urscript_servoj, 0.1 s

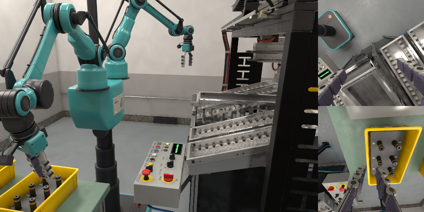R joints 81 65 132 2 110 -155, 129 -747 1016, -3 35 -94, -96 26 12, 26. L joints 34 26 122 1 90 -55, 474 472 1217, 0 -1 -100, 36 93 -1, 116. Torso joints 380. Camera 573 -1308 1404, -16 95 -27, 99 17 1
servoj([1.4135, 1.1363, 2.3017, 0.0300, 1.9236, -2.6978]) # right
rq_move(199) # right
servoj([0.5941, 0.4542, 2.1237, 0.0088, 1.5748, -0.9633]) # left
rq_move(0) # left
set_torso([0.380])

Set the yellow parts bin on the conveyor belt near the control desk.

servoj([1.3875, 1.2735, 2.2287, -0.0188, 1.9569, -2.8289]) # right
servoj([0.7014, 0.5270, 2.0736, 0.0028, 1.5682, -1.1142]) # left
